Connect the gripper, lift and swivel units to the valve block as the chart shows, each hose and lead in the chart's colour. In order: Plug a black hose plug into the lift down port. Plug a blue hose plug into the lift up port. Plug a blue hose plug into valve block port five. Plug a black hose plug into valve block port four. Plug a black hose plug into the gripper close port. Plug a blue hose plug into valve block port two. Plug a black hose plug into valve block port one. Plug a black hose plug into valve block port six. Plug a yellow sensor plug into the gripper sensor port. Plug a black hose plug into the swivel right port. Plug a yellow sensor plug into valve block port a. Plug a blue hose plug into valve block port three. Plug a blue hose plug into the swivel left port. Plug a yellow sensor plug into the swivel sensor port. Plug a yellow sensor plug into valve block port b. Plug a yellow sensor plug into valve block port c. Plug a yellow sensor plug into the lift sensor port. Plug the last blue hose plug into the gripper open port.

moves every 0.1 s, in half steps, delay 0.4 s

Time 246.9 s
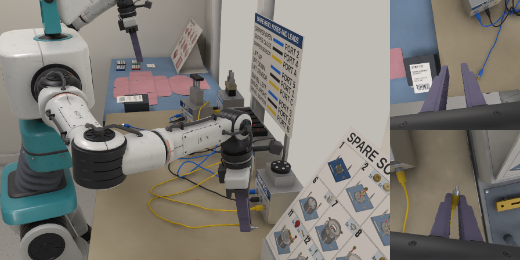C526 R530650433516599498482501402012e462578386 L444603624519598503518500402023e369574640

R469500607503488499500
R469500607504486500500
R469500607504486502500
R469500607504488502500
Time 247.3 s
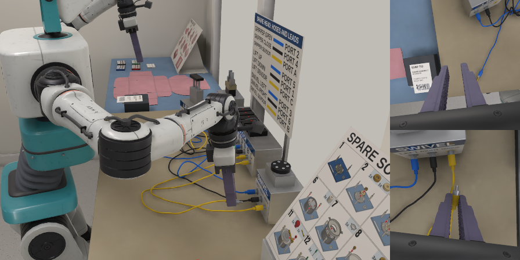C526 R523649456515599500492502400012e473577393 L444603624519598503518500402023e368574640

R469500607504488500500e549496575
R469500607504486500500e545494580
R469500607503486499500e542494587
R469500607502488501500
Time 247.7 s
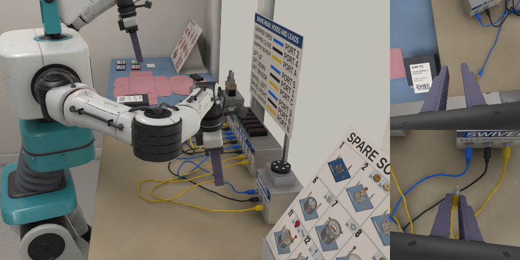C526 R516649480515599504502503400012e485576405 L444603624519598503518500402023e369574640

R470498605504488502500
R469498607504486500500
R469500607504488500500
R469500607504488500500e509504596
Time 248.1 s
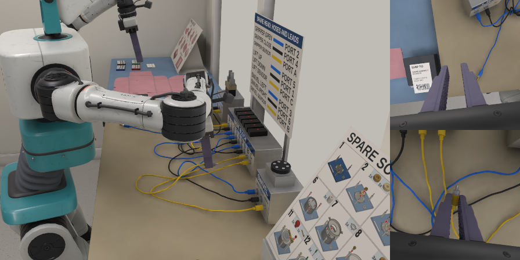C526 R510649503515599507511505401012e496575424 L444603624519598503518500402023e369574640

R469500607504486500500e502500593
R469500607504486500500e495502599
R470500605503488499500e488502594
R470498605504488500500e482504593
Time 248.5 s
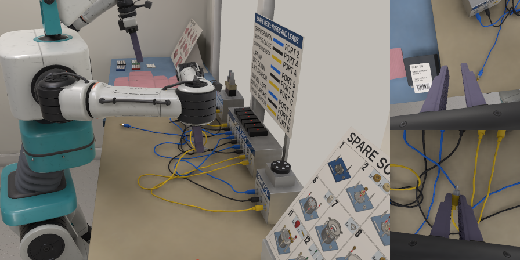C526 R502649529513599510521507403012e501577451 L444603624519598503518500402023e369574640

R469500607504488500500e476506592
R469500607504488500500
R470500605503486497500
R472502601503486497500
